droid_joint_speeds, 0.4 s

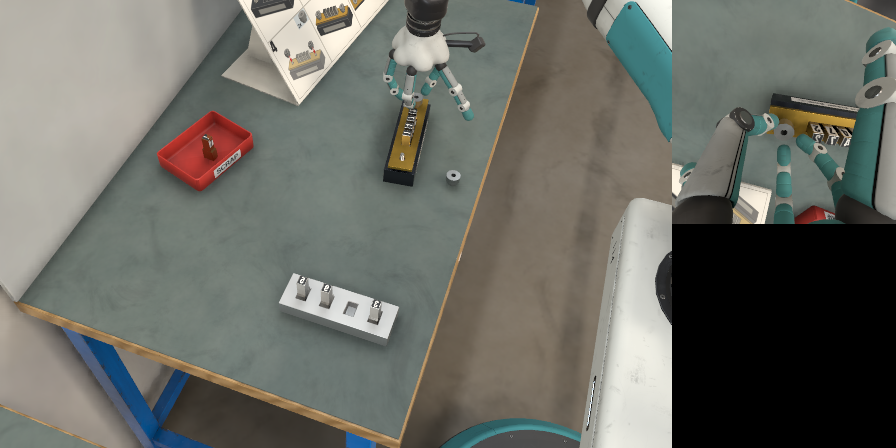R joints 49 70 60 0 50 -102, 504 -513 926, 0 1 -100, 61 80 0, 32, tips 0 -24 147, 112 -36 130, 14 19 146, -14 19 147, -113 -37 129. Torso joints 863. Base. Camera 305 443 1783, 21 -57 -80, -94 -35 0

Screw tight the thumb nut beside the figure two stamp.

[0.00, 0.01, 0.00, -0.01, -0.03, -1.92, 0.80, 0.000, 0.000, 0.000, 0.000, 0.000, 0.000, 0.000, 0.000, 0.000, 0.000, 0.000, 0.000, 0.000, 0.000, 0.000, 0.000, 0.000, 0.000, 0.000]
